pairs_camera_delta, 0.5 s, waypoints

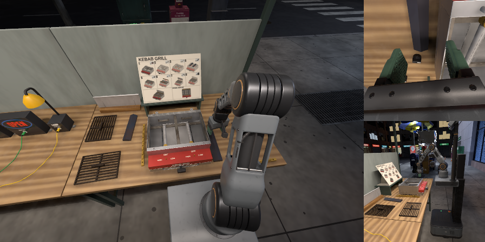R 194 51 776, 0 64 77, -96 21 -18, 65. Base. Head -8 50. Camera 802, 0 -64 -77

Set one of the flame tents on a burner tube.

position x=+20 y=+28 z=+33 rotation rx=+0.0 ry=+6.3 rz=+7.0 | base forward=+0 left=+0 turn_left=+0.0
